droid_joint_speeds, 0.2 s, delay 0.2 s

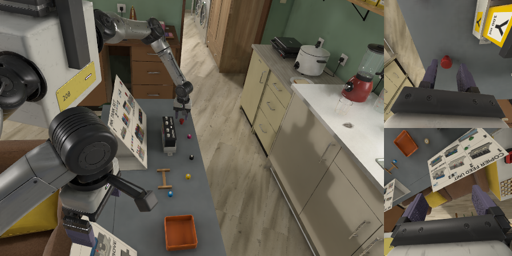R joints 43 75 -20 131 -83 115 -129, 345 -386 1361, 0 0 -100, 0 -100 0, 94. L joints 39 74 -91 86 76 -39 114, 320 552 917, 0 0 -100, -100 -9 0, 43. Torso joints 753. Base. Camera 522 -633 1791, -9 78 -62, 98 19 10

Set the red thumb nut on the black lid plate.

[0.00, 0.00, 0.00, 0.00, 0.00, 0.00, 0.00, 0.00, -0.01, -0.02, 0.00, -0.03, 0.01, 0.01, -0.02, 0.55, 0.000, 0.000, 0.000, 0.00]
